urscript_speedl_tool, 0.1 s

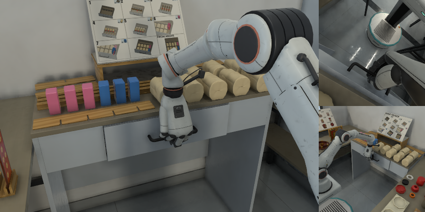R 46 541 848, -19 82 54, 27 58 -77, 0, tips 23 64 174, 33 79 178, 8 73 177, -14 61 79, -31 60 72. Base. Camera 583, -1 44 90, 100 1 0

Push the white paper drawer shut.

speedl(in_tool([0.001, -0.014, 0.009, 0.00, 0.00, 0.00]), a=5)
rq_move(255)
set_thumb([0.000, 0.000, 0.000])
set_index([0.000, 0.000, 0.000])
set_middle([0.000, 0.000, 0.000])
set_ring([0.000, 0.000, 0.000])
set_little([0.000, 0.000, 0.000])
set_base([0.000, 0.000, 0.00])
